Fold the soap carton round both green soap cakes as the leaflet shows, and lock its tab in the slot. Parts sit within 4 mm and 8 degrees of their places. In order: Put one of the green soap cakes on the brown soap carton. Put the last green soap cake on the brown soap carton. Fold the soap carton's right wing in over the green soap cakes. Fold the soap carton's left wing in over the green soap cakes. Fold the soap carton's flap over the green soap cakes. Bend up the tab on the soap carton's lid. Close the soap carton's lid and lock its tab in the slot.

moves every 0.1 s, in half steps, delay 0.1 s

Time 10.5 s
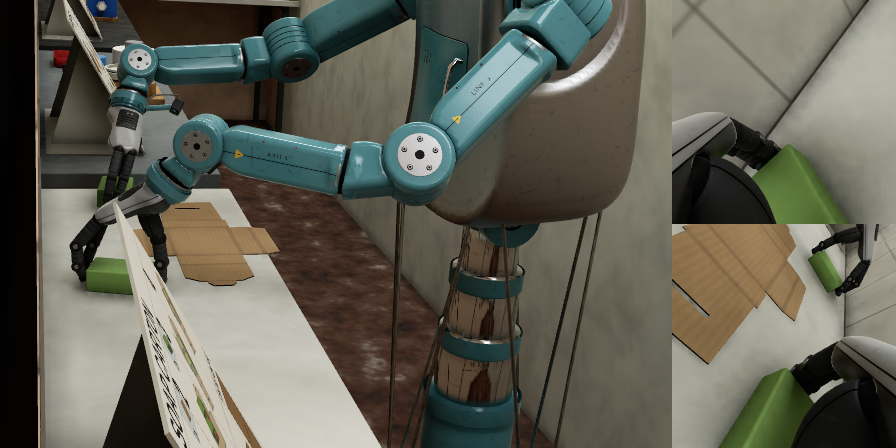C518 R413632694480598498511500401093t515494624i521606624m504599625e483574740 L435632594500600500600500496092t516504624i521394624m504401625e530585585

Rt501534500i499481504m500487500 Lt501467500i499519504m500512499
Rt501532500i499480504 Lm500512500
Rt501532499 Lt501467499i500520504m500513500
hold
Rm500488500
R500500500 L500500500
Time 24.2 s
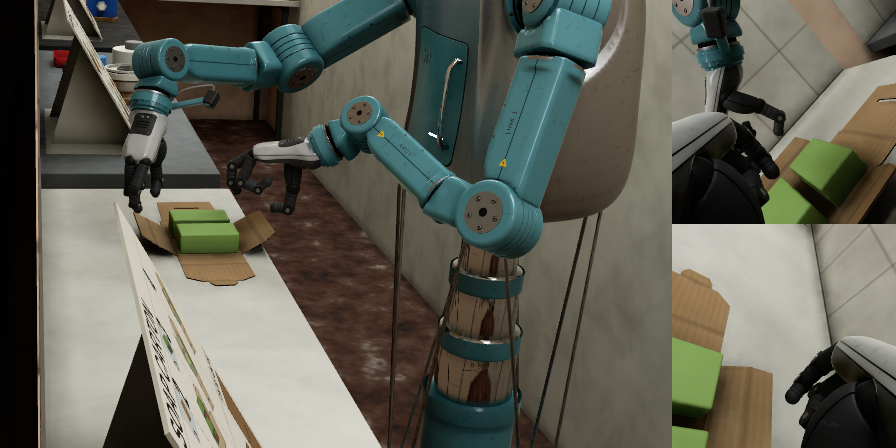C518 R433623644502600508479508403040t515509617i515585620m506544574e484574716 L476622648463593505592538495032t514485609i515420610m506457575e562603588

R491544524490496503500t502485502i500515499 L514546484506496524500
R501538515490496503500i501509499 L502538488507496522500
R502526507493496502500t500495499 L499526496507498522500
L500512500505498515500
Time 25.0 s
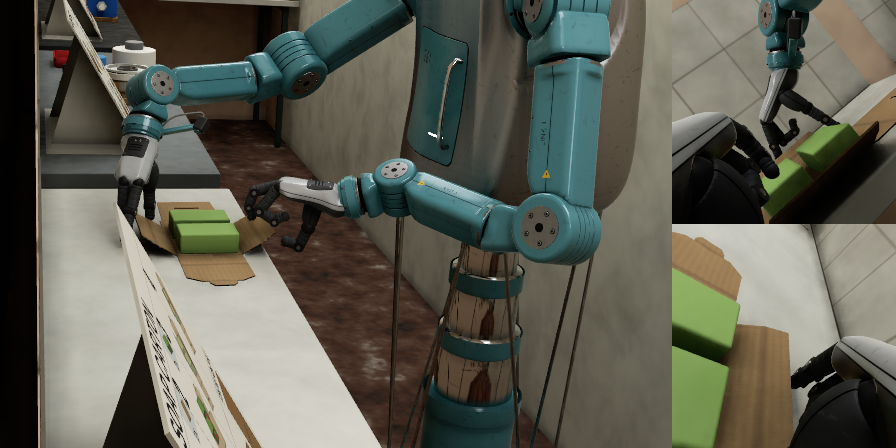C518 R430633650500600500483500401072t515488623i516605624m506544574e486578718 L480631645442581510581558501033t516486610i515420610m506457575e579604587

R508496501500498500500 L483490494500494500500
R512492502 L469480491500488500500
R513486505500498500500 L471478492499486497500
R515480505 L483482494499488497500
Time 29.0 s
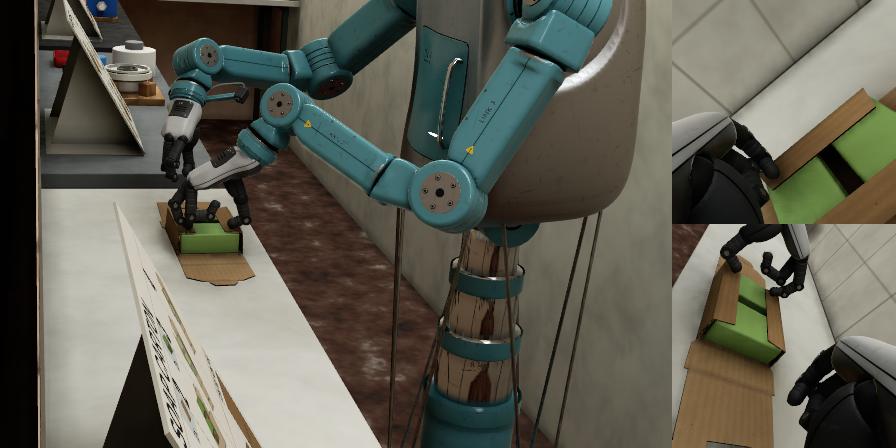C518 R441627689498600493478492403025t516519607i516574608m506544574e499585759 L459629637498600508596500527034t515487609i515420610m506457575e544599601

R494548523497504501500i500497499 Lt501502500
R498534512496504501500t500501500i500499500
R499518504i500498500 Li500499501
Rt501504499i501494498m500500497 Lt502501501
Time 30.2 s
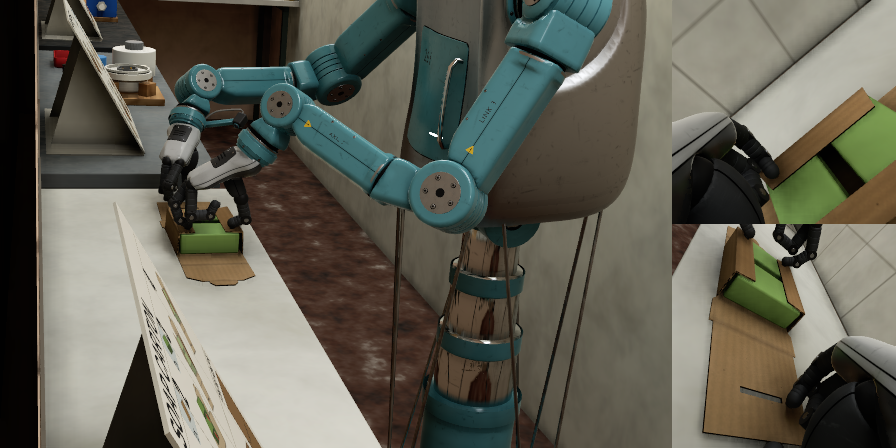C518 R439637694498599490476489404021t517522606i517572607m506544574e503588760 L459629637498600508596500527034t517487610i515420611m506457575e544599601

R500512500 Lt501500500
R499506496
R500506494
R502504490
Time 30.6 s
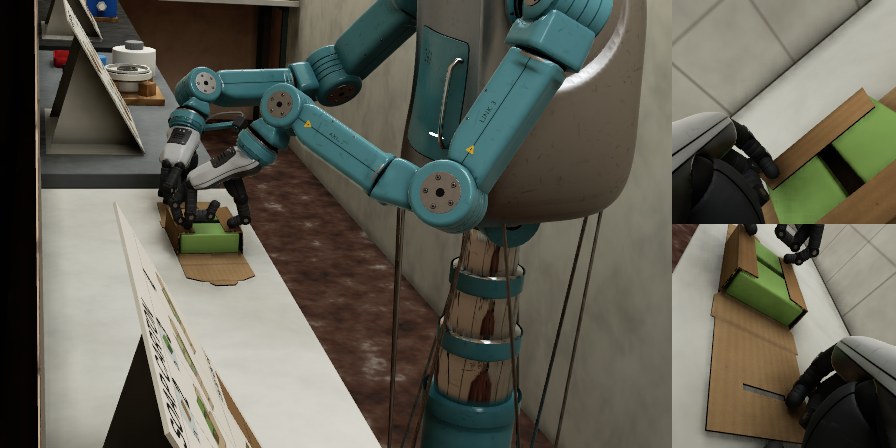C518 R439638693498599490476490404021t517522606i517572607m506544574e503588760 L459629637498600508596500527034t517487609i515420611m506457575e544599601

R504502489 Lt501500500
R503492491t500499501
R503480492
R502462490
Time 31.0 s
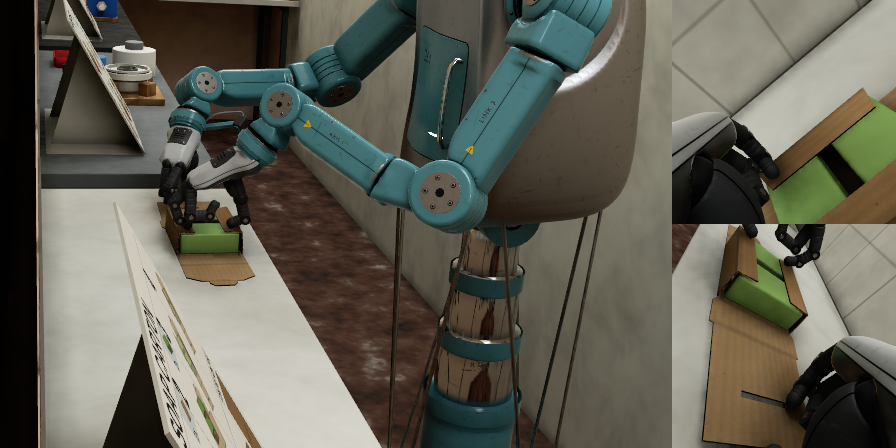C518 R440637692498599490476490404022t516521607i517572607m506544574e503588759 L459629637498600508596500527034t518487609i515420610m506457575e544599601

R503450486t501501500
R506444477
R510442467t501502499
R514444456t502503499
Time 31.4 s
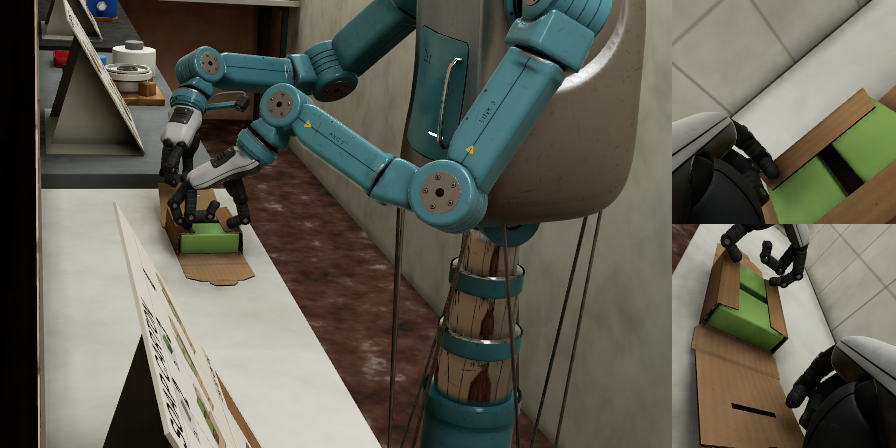C518 R440627690497599490476490404023t515520608i517572607m506544574e502586761 L459629637498600508596500527034t518487609i515420610m506457575e544599601

R515450452t502503498 Li500499500
R507460475t502503499 Lt500500501
R498470506499500497500t502503499
R493482525496508488500
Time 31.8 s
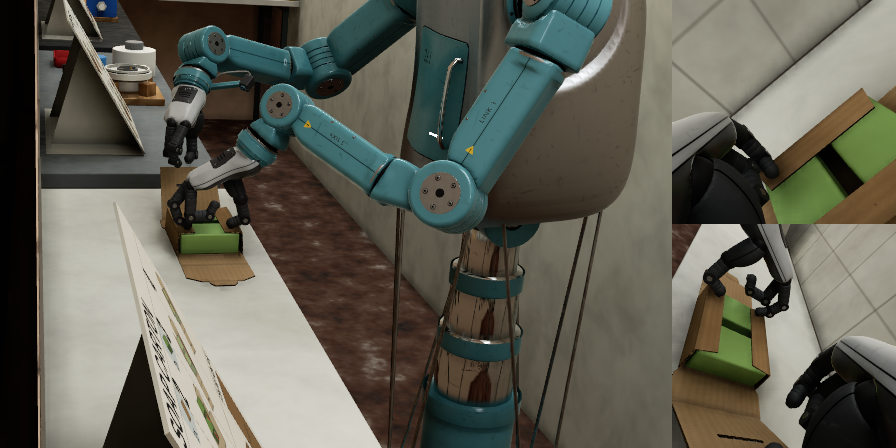C518 R442617683498599490476490404020t517522606i517572607m506544574e499585759 L459629637498600508596500527033t518487609i515420610m506457575e544599601

R495494530491514478500t500499500
R499504538489518472500t499499501 L500506500t499501501
R503508546487518472500
R508514550487520472500
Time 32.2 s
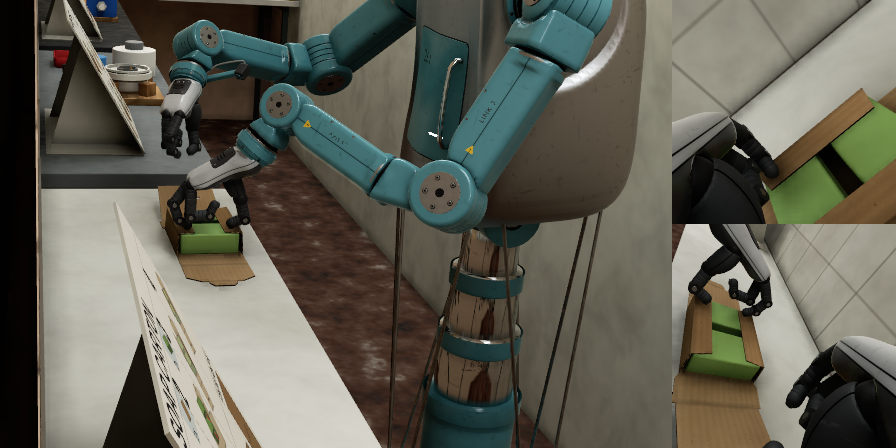C518 R442616690512598483464488407020t517522606i517572607m506544574e499583762 L459629637498600508596500527033t518486609i515419610m506457575e544599601

R513520547489520472500 Lt499501500
R514526543489518472500 Lt499501500
R518532538489518472500
R519538535489518472500
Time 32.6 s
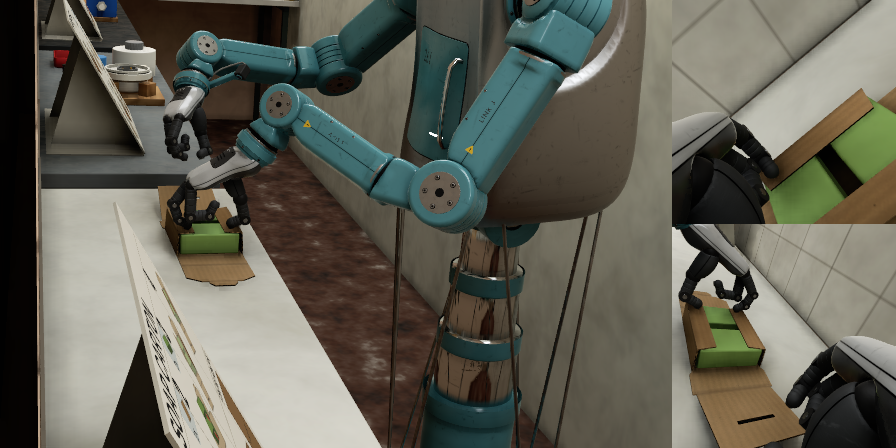C518 R446620700528592471450489414020t517522607i517572607m506544574e505584767 L459629637498600508596500527034t517487609i515419610m506457575e544599601

R521540531489518472500 Li500499501
R522544523489518472500
R521546514489518471500
R515544505489520472500 Li500500501
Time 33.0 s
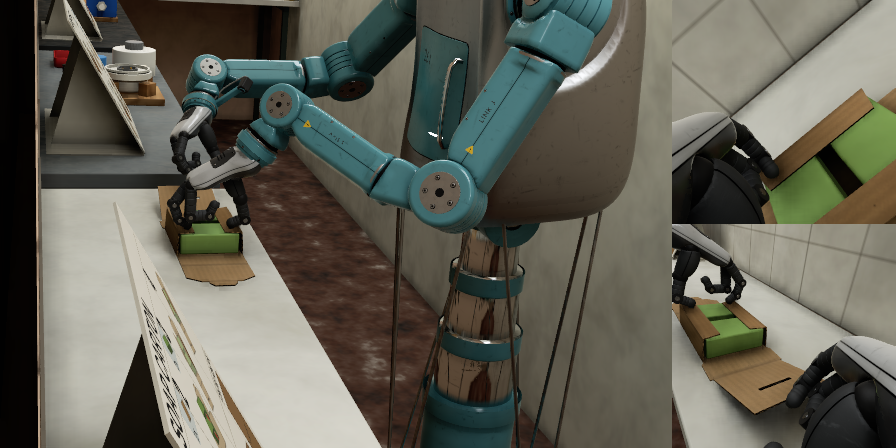C518 R451629705541581459437493423020t517522607i517572607m506544574e510587769 L459629637498600508596500527034t517487609i515419610m506457575e544599601

R510538502489520472500
R505530498489518472500
R501520496490516475500
R501510496494510483500
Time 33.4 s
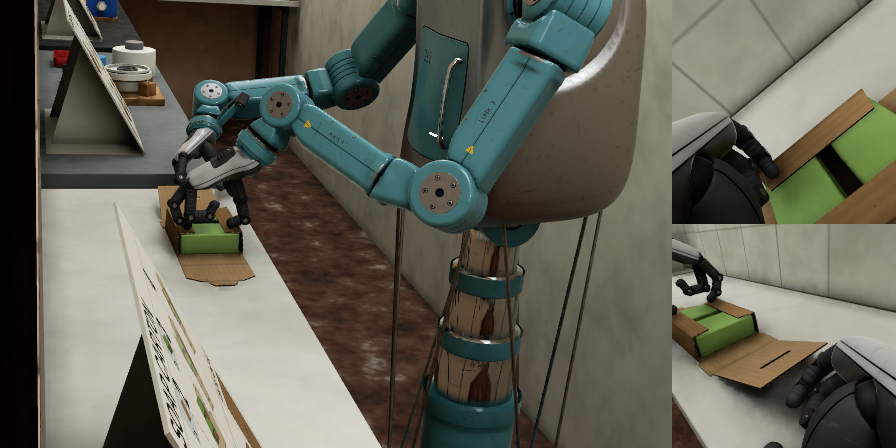C518 R453635705550568446426501433020t517522607i517572607m506544574e513590767 L459629637498600508596500527034t517487609i515420610m506457575e544599601

R500504500
R498500499500502500500
hold
R500500500
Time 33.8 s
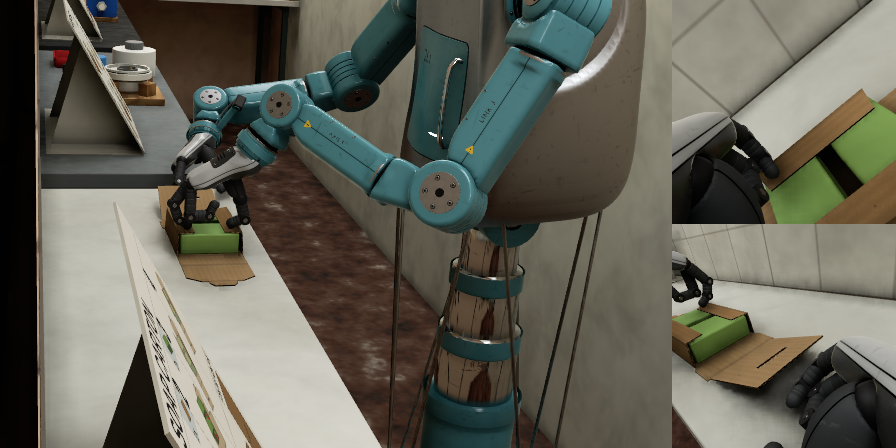C518 R453636704551564443424504435020t517522607i517572607m506544574e513591766 L459629637498600508596500527034t517487609i515420610m506457575e544599601

R501502498499498502500
R506504477500490513500
R509502457500484523500e500506489
R508488460499480527500e497502497
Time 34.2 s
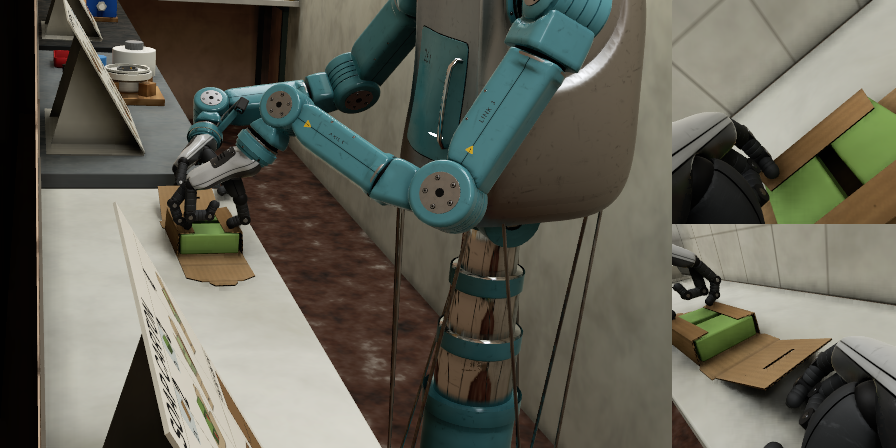C518 R454637701550567445427499432020t517522607i517572607m506544574e513592765 L459629637498600508596500527034t517487609i515420610m506457575e544599601

R504472476498480529500 Lt499501501
R504460478500480530500
R505454468501480528500
R508452456501478528500
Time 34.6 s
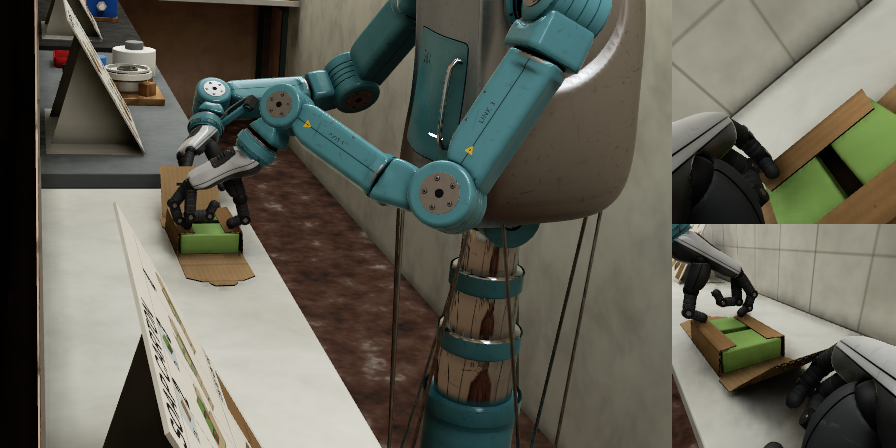C518 R455631695542577452439484422020t517522607i517572607m506544574e513592765 L459629637498600508596500527034t517487609i515420610m506457575e543600601

R510456448498478529500
R512464443498480529500
R514472439498480529500 Lt499501500
R514482439498480529500 Li499499501
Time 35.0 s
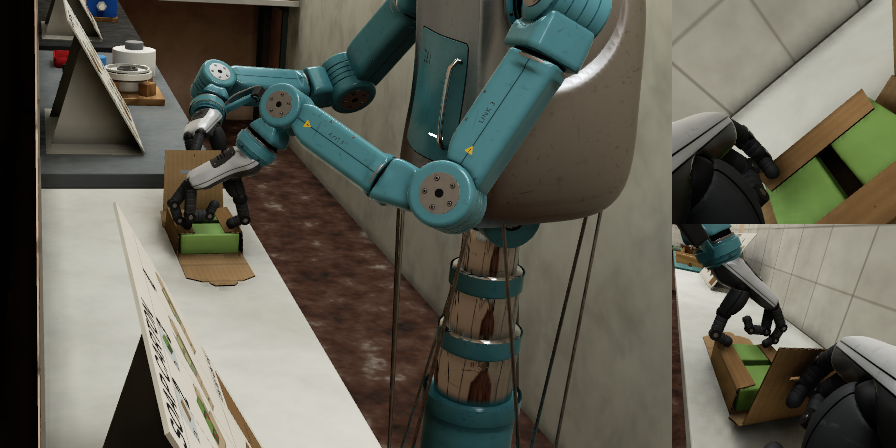C518 R457622684531585457456473414020t517522607i517572607m506544574e511591763 L459629637498600508596500527034t517487609i515420611m506457575e543600601

R511492440500480530500
R512502443501478528500 Li500499501
R512508445499478527500
R508516450498480529500 Lt500501500
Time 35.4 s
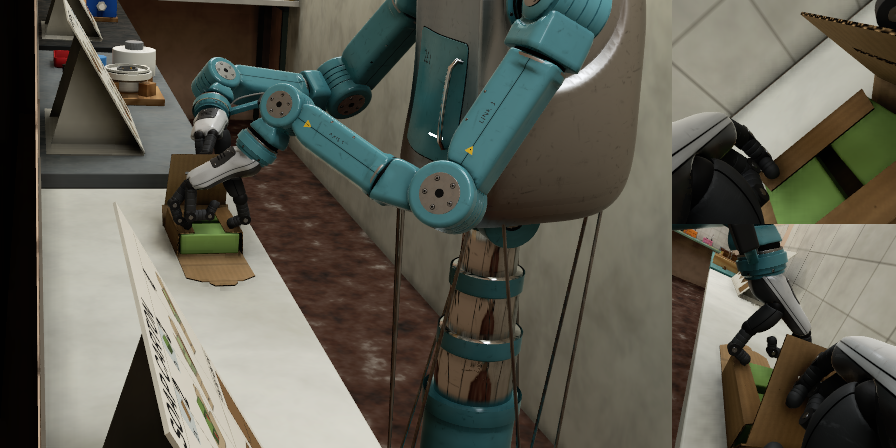C518 R459621672519590461477466409020t517522607i517572607m506544574e508593757 L459629637498600508596500527034t516487609i515420611m506457575e543600601

R508522456500480530500i500501501
R503524469500480530500
R499522480500480530500i500501500 Lt501500500
R498520489501480528500
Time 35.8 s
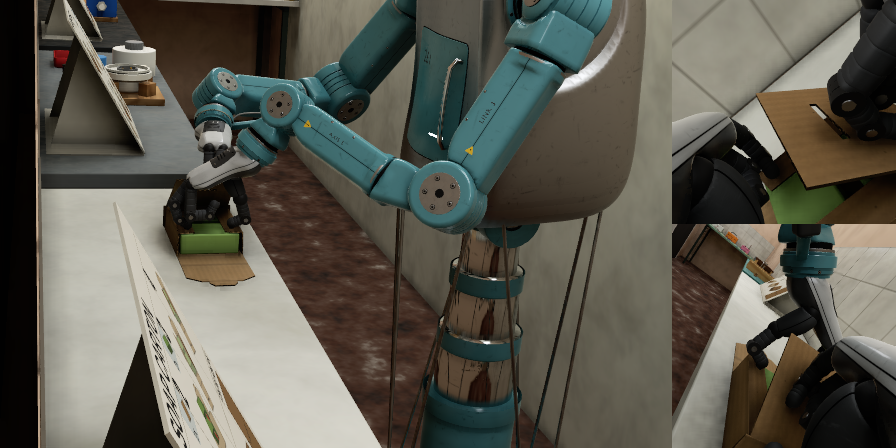C518 R459625664505592462498462407021t517522607i517572608m506544574e507595751 L459629637497600508596500527034t517488609i515420611m506457575e544600601

R496518492501480528500 Li500499500
R495516496499480527500
R495514496499480527500
R498512493500488517500i499499501 Lt500499501
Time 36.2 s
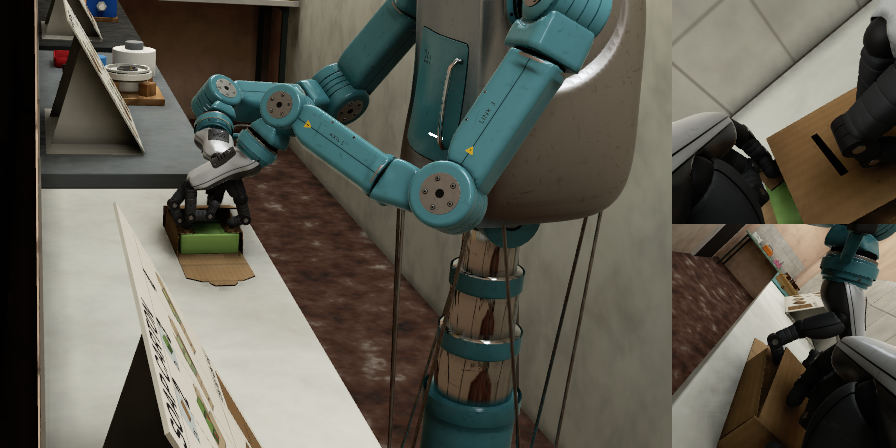C518 R458629662492592461520463409021t517522607i517573607m506544574e507595750 L459629637498600508596500527034t517487609i515419610m506457575e544600601

R500510489 Li499499501
R502508490
R500506494500500500500
hold
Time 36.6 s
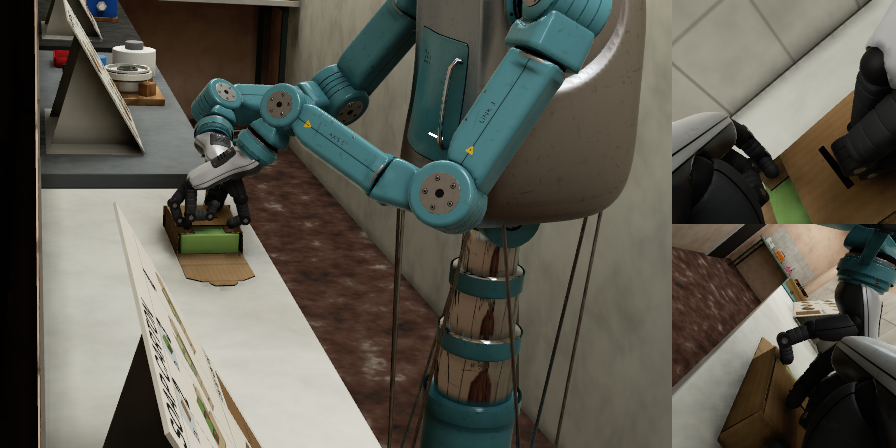C518 R458630661488591461525465410020t517522607i517571608m506544574e507595748 L459629637498600508596500527034t517487609i515419610m506457575e544600601

R501506498
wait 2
Ri499502501 L502490494e495492483
L505474485500502500500t501500500e490484464
L509464465497514501500t500501500e496482445
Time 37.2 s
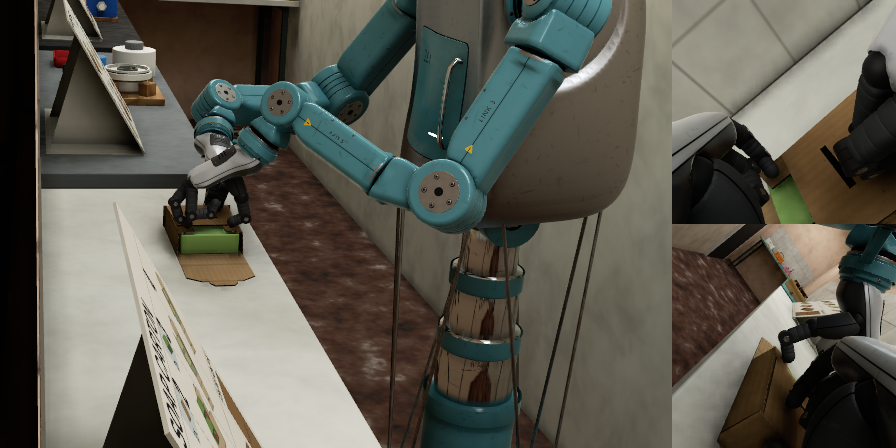C518 R458630660488591461525464410020t517522607i517571607m506544574e507595748 L460627636498600508596500527034t517486610i515418611m506457575e543599599

L515464448494528500500t499498498i501503497e507482433
L513474445493532502500t499496497i501506496
Ri499502502 L511488451494530504500t499495497i501505497
L513502447496530505500t500496498i501504499
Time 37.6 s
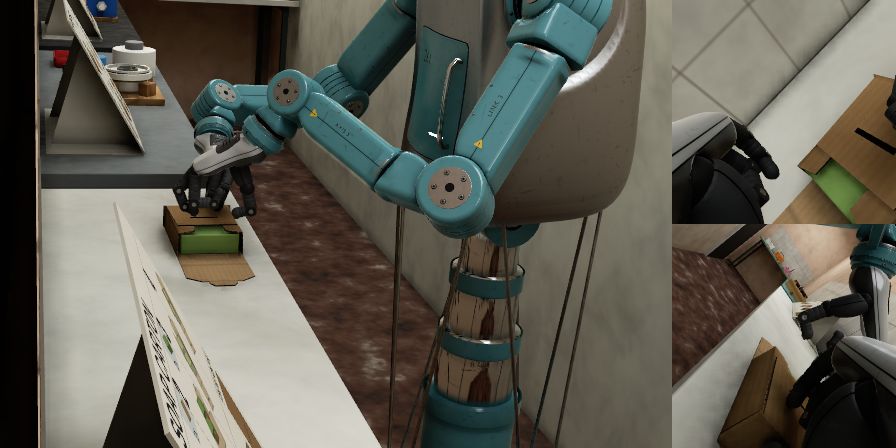C518 R458630660488591461525464410020t516522607i517571607m506544574e507595748 L462621626498600504600502509029t516484607i516423608m506457575e544595587

Ri499503502 L512510438496530505500t500497500i500501500
L511518436496528505500t500496499i500504499m500500499
L509528440498528506500t500499500i500502500
L508538443498528506500t500498499i500503499
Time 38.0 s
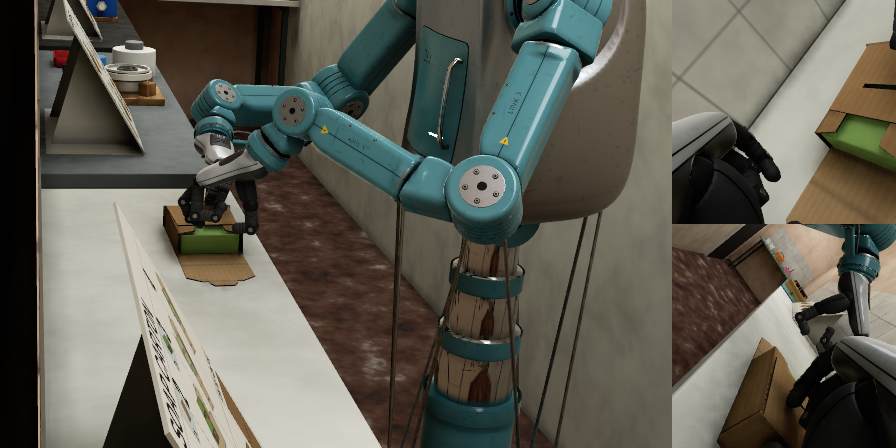C518 R458630660488591461525464410021t516522607i517572607m506544574e507595748 L465624613494600502599506487023t516479606i517427607m506457574e551592574

L508544450495530507500t501492499i501508498m500500497
L505544462495530507500t500501500i500501500m500500501
L505538474496528505500t500502501
L504528484496528505500t500503501i499496502m500500502
